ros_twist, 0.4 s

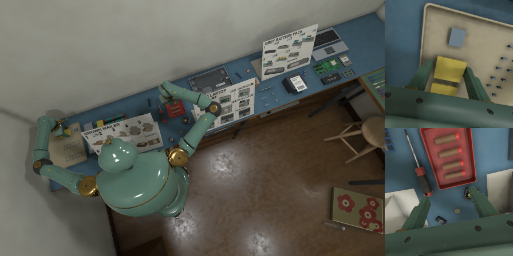R 465 -304 162, 0 0 -100, 0 -100 0, 73. L 588 462 22, 0 0 -100, -100 -1 0, 58. Base. Camera -105 -274 1354, 29 -8 -95, -34 -94 -2

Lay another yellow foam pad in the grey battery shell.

right_twist: {linear: {x: 0.000, y: 0.000, z: 0.000}, angular: {x: 0.00, y: 0.00, z: 0.00}}
right_gripper: {position: 0.073}
left_twist: {linear: {x: 0.000, y: 0.000, z: -0.001}, angular: {x: 0.00, y: 0.00, z: 0.00}}
left_gripper: {position: 0.054}
cmd_vel: {linear: {x: 0.000, y: 0.000}, angular: {z: 0.000}}
